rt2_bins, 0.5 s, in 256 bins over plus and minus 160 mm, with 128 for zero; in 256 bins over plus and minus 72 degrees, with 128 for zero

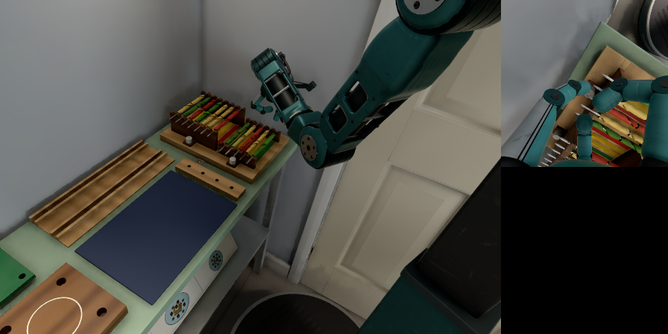R 495 -180 77, 8 -19 -98, -37 91 -21, 10, tips 0 0 152, 17 10 112, -17 10 113. Base. Camera -108 453 653, 54 -50 -67, -60 -79 10

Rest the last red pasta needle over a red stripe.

0 142 134 139 140 114 113 238 128 128 128 128 128 128 128 128 128 128 128 128
